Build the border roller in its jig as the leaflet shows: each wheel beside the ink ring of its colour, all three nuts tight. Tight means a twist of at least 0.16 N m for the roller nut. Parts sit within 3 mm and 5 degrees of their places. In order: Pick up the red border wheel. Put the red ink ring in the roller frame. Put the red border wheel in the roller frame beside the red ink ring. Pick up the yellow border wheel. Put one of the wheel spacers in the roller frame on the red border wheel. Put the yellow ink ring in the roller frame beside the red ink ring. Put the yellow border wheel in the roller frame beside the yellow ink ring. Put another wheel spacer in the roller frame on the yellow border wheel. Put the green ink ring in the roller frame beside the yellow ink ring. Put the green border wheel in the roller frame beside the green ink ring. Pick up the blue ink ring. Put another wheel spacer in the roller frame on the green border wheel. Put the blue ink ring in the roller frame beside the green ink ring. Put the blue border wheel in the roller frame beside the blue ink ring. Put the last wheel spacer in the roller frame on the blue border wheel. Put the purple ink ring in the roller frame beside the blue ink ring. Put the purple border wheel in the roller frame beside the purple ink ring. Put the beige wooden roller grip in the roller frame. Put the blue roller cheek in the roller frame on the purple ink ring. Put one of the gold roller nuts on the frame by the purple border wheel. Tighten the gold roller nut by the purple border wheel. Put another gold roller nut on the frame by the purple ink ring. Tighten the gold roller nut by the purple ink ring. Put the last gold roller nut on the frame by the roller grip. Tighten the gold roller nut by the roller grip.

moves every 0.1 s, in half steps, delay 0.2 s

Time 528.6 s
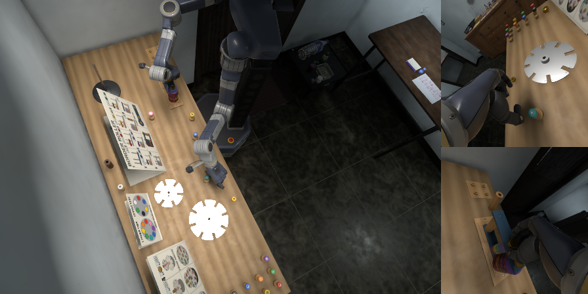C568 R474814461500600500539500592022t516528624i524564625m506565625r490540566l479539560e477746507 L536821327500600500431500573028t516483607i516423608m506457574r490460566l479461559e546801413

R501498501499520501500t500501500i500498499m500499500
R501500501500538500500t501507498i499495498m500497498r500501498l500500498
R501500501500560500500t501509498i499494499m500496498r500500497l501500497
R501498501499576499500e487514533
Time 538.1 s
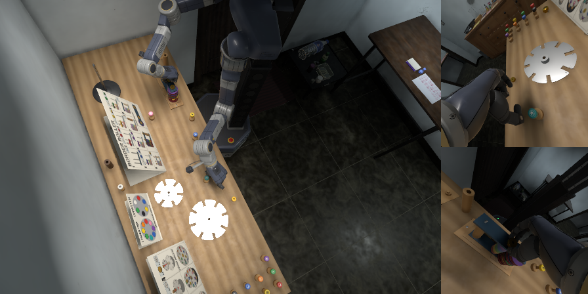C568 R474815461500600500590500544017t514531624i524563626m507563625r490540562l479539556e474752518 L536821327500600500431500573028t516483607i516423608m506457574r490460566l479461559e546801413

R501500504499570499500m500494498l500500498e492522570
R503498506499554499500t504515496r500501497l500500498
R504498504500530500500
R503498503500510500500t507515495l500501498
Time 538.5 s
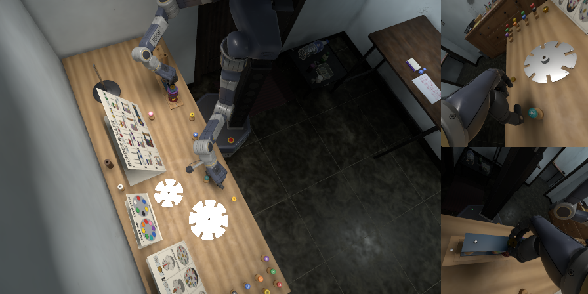C568 R474815461500600500599500489016t512532624i524563625m506563625r490540559l479540553e471757533 L536821327500600500431500573028t516483607i516423608m506457574r490460566l479461559e546801413

R503498503500498500500
Rt508516495i498493498m499493497r499501499
hold
Rr500501499l500501499
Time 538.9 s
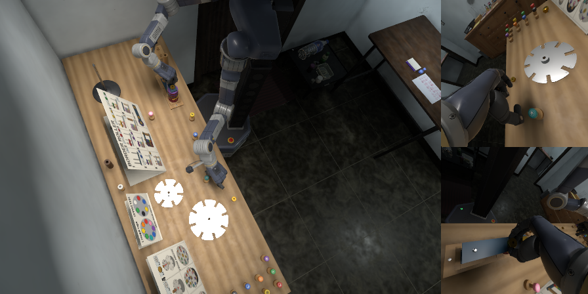C568 R474815461500600500598500482016t512531624i524563625m506563625r490541557l479541551e471757534 L536821327500600500431500573028t516483607i516423608m506457574r490460566l479461559e546801413

hold
Rt506511497i499495498m500496498l500501500
R503498503500498500500t502503500i500498500m500499500l500500501
R503496503500492500500t500499500i500501500m500501500l500499501
R500490503500478500500t500498500i500502500m500502500
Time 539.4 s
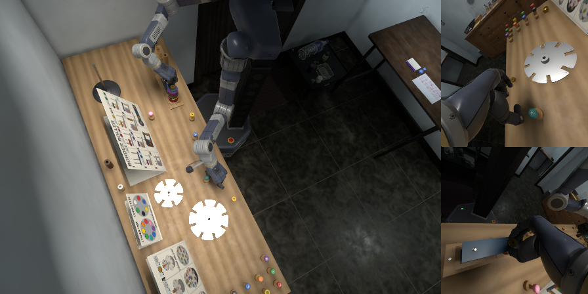C568 R474815461500600500598500482017t512531624i524563625m506562625r490542556l478542551e471757533 L536821327500600500431500573028t516483607i516423608m506457574r490460566l479461559e546801413

R499484501500460500500t500497500i500504500m500504500r499500500
R500486500499438501500t500495500i500505500m500504500r499499501
R500490500499422501500t502494500i500506500m500506500r500500503l501498502e509466424
R500494500500416500500i500503500m500504500r500499503l501499505e514466424
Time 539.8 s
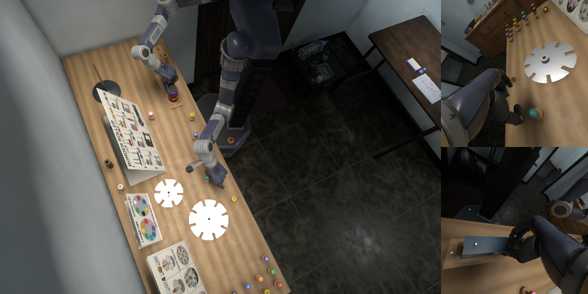C568 R473813461500600500600500506023t512528624i524567625m506566625r490542556l478541552e472754525 L536821327500600500431500573028t516483607i516423608m506457574r490460566l479461559e546801413

R501496501500414500500t503498500r500499507l501499505
R504500502501414501500
R504504502501418501500e519480458
R501510501500432500500m501500500r500500502l500500502
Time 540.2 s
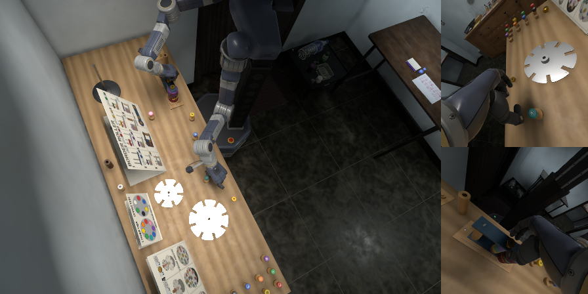C568 R473812461500600499581500559032t514524624i524571625m506570625r490540560l478539556e474749513 L536821327500600500431500573028t516483607i516423608m506457574r490460566l479461559e546801413

R501514501500448500500r500500502
R503512503500472500500
Rl501500501
hold
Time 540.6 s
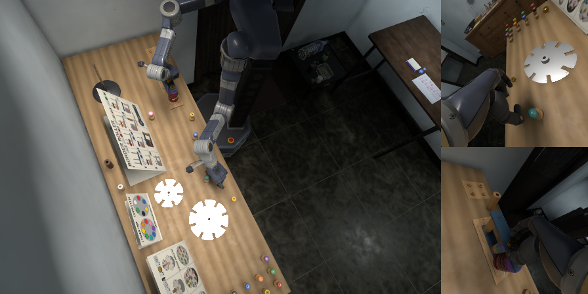C568 R473814461500600500540500592032t515523624i524570625m506570625r490540565l478539558e477746507 L536821327500600500431500573028t516483607i516423608m506457574r490460566l479461559e546801413

hold
R504498502499502501500t500505500i500495500m500495500
R504498502499504501500
R503498503500506500500t500505500i500494500m500495500
R501498504500506500500t500505500i500494500m499500500
